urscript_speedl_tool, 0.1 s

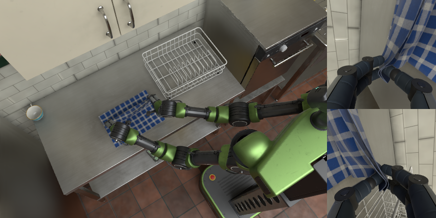R -104 1343 663, -49 45 75, -16 -89 43, 0, tips 0 -4 145, 12 7 148, -12 3 146. L -327 1342 513, -55 56 62, 36 83 -43, 0, tips 0 8 145, 12 -4 147, -12 -4 146. Camera 2360, -2 91 41, 100 3 0

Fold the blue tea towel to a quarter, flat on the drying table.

speedl(in_tool([0.000, 0.000, 0.000, 0.00, 0.00, 0.00]), a=5) # right
rq_move(255) # right
set_thumb([0.000, 0.000, 0.000]) # right
set_index([0.000, 0.000, 0.000]) # right
set_middle([0.000, 0.000, 0.000]) # right
speedl(in_tool([0.000, 0.000, 0.000, 0.00, 0.00, 0.00]), a=5) # left
rq_move(255) # left
set_thumb([0.000, 0.000, 0.000]) # left
set_index([0.000, 0.000, 0.000]) # left
set_middle([0.000, 0.000, 0.000]) # left
